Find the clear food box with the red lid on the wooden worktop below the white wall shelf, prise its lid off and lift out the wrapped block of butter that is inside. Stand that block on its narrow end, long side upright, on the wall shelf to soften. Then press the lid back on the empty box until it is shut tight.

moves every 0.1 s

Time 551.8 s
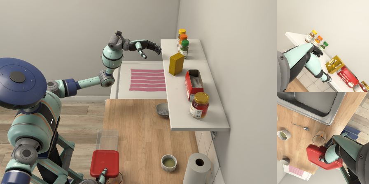C543 R462770406524517595496598483000t516538624i522551625m504552624r487550622e379741319 L522678522562519424422502437083t515502624i521404625m504404625r488403622e447747558

Rt501515494 L454518515506506495500
L456527511507508494500
L458534507508508493500e474543522
L462539504509508492500
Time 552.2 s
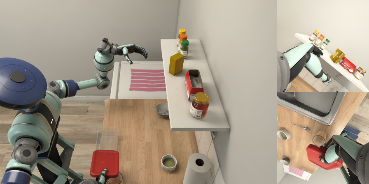C543 R462770406524517595496598483000t516538624i522551625m504552624r487550622e379741319 L503689527557522421418515445083t515502624i521404625m504404625r488403622e438761568

L467539501510509492500
L473537499510510491500
L478534498511511490500
L481535497512511490500
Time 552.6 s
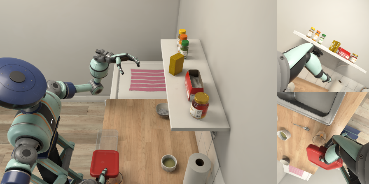C543 R462770406524517595496598483000t516538624i522551625m504552624r487550622e379741319 L490707527548528417414536463083t515502624i521404625m504404625r488403622e424779574

L482538497512511490500
L481540496512511489500
R498501509 L481540495511511489500e474535489
R500505526500501498500 L482541495511511490500e475532487
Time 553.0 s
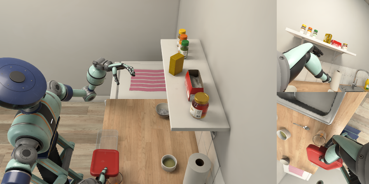C543 R462770409524517595496598483000t516538624i522551625m504552624r487550622e380741319 L483725525540535415417554484083t515502624i521404625m504404625r488403622e410794572

R501509539500501497500 L483541495512511490500e476527487
R502510543501501496500 L483541495512511490500
R502510543501501496500e542520512 L482542495512511490500
R501510542500501496500e544521516 L481541495512511489500
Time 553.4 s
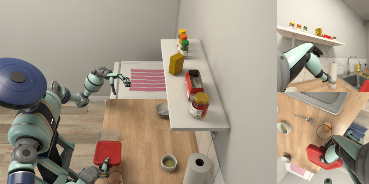C543 R463775427526516595501599484000t516538624i522551625m504552624r487550622e393748322 L475743522532545417426567507083t515502624i521404625m504404625r488403622e398805568

R499509541500501496500 L481540495512511489500
R498510541501501497500 L482540495512511489500
R497511540501501497500 L482541494512511490500
R494511537500501498500 L482541495512511490500
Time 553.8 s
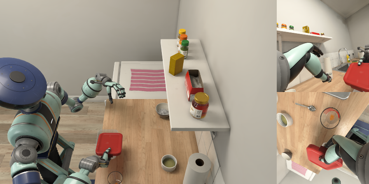C543 R463780444528514595505599484000t516538624i522551625m504552624r487550622e408757330 L468761520527554420440574530083t515502624i521404625m504404625r488403622e386812562

R492511532500501499500 L482541495512511490500e489509488
R491510528500501499500 L481541495512511489500
R490510525 L481540494512511489500
R488510524 L481540494512511490500
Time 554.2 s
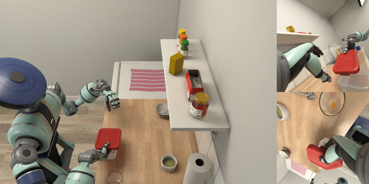C543 R460785456529514595506599484000t516538624i522551625m504552624r487550622e417765338 L460779518524563427458575551083t515502624i521404625m504404625r488403622e377816557

R488510524 L481541494512511490500
R488511524e517514520 L481541494512511489500
R489509518 L485531496509508492500
R493503509 L492514498505504496500
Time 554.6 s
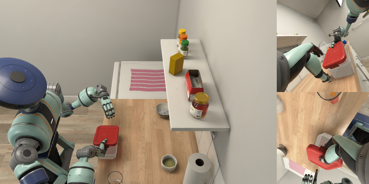C543 R456789464529514595506598484000t516538624i522551625m504552624r487550622e423771346 L454794516524570433476571566083t515502624i521404625m504404625r488403622e369818555

R497500502 L497503500
L499499500
hold
hold
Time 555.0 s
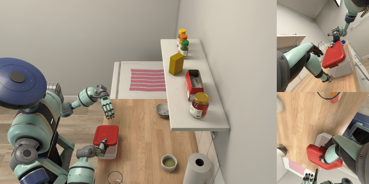C543 R456789464529514595506598484000t516538624i522551625m504552624r487550622e423772346 L454795516524571434476571567083t515502624i521404625m504404625r488403622e369818555

hold
R498500501 L499499501
hold
R498500501
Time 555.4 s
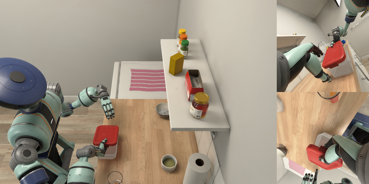C543 R456789464529514595506598484000t516538624i522551625m504552624r487550622e424772347 L454795516524571434476571567083t515502624i521404625m504404625r488403622e369818555

L499499500
hold
L499501500t500498500i500501500m500502500r500502500
R498502501 L499508499t500495500i500505500m500506500r500505500
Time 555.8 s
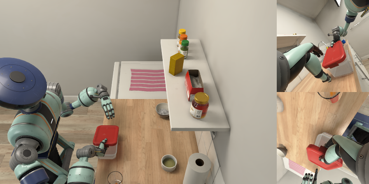C543 R456789465529514595506598484000t516538624i522551625m504552624r487550622e424772347 L454795516524571434476571567082t515501624i521404625m504404625r488404622e369818555

R498505501 L499515498
R498507501 L499519498t500495500i500505500m500505500r500505500
R498507501500500499500 L499520498t500495500i500505500m500505500r500505500
R498507501 L499517498t500495500i500505500m500505500r500505500
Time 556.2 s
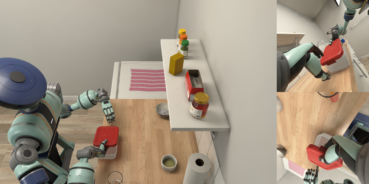C543 R456792465529514595507598484000t516538624i522551625m504552624r487550622e423774347 L454802515524571433476571567070t515496624i521410625m504411625r488410622e366819553

R498506501 L499514497t500496500i500505500m500505500r500505500
R498505500 L499513496t500496500i500505500m500505500r500505500
R498504500 L498511496t500496500i500505500m500505500r500505500
L498507498t500496500i500505500m500505500r500505500
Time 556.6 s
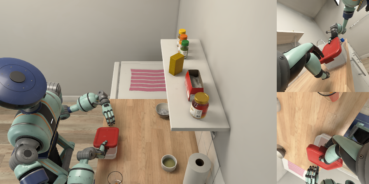C543 R456794465530514595507598484000t516538624i522551625m504552624r487550622e422775347 L454809513524571433476571567057t515490624i521417625m504418625r488417622e365820550

Lt500496500i500505500m500505500r500505500
Lt500496500i500505500m500505500r500505500
Lt500496500i500505500m500505500r499505500
Lt500496500i500505500m500505500r499505500
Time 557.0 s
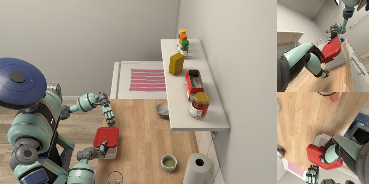C543 R456794465530514595507598484000t516538624i522551625m504552624r487550622e422775347 L454809513524571434476571567047t515486624i521423625m504424625r487423622e364820550

Lt500496500i500505500m500504500r500505500
Lt500496500i500505500m500504500r500505500
Lt500496500i500505500m500504500r500505500
Lt500496500i500505500m500504500r500505500
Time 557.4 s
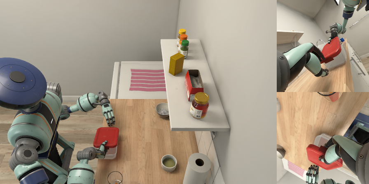C543 R456794465530514595507598484000t516538624i522551625m504552624r487550622e422775347 L454809513524571434476571567037t515481624i521430625m504429625r487429622e364820550

Lt500495500i500505500m500504500r500505500
Lt500495500i500505500m500504500r500505500
Lt500495500i500505500m500504500r500505500
Lt500495500i500506500m500504500r500505500
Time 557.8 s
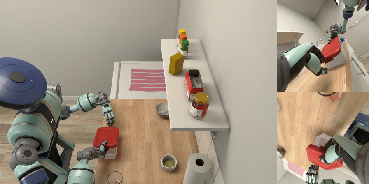C543 R456794465530514595507598484000t516538624i522551625m504552624r487550622e422775347 L454809513524571434476571567025t515475625i521436626m504434625r487435622e364820550

Lt500495500i500506500m500504500r500505500
Lt500495500i500506500m500504500r500505500
Lt500495500i500506500m500504500r500505500
Lt500495500i500506500m500504500r500505500
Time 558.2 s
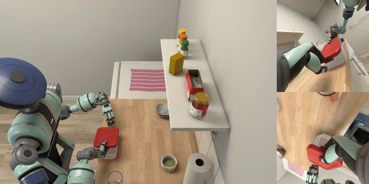C543 R456794465530514595507598484000t516538624i522551625m504552624r487550622e422775347 L454809513524571434476571567015t515470625i521442626m504438625r487441622e364820550

Rt500514495i498492497m500497498 Lt500495500i500506500m500504500r500505500
Lt500495500i500506500m500504501r500505500
Lt500495500m500505500r500505500
Rt500513496i499493498m500498499 Lt500495500m500505500r500504500
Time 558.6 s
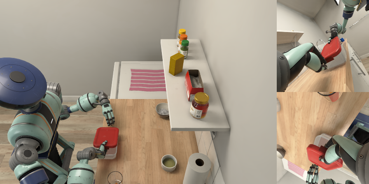C543 R456794465530514595507598484000t516538624i521552625m504551623r487550622e422775347 L454809513524571434476571567002t515464625i521449626m504444626r487447622e364820550

Rt500506498i500497499m500499500r500499499 Lt500495500m500506500
R498498500t501500500i501500500m501500500r500501500 Lt499494500m500505500
R498496500t500500499i500501500m500501500 L499499498t500497499i500502499m500501499
R498495499i500501500r500501500 L499499495t501485494i500509496m500504497
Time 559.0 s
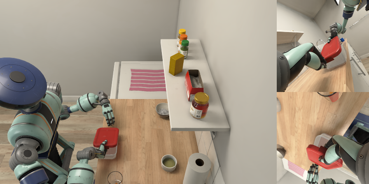C543 R456793465530514595507598484002t516536624i521553626m505552624r487551622e422775347 L454809513524571434476571567000t515460625i521449626m504449625r487449622e364820550

R499496500494500500500t500500499i500501500m500501500r500501500 L498499494t503474488i499516493m500507496
R499496501486500500500t500498500i500502500m500502500r500502500 L498499493t506458474i497525486m501512494
R499496504482500500500t500494500i500508499m500507500r500506500 L499500494i498526485
R499496504481500500500t500489501i500515499m500511501r500512500 L499500494i500527485e511503494
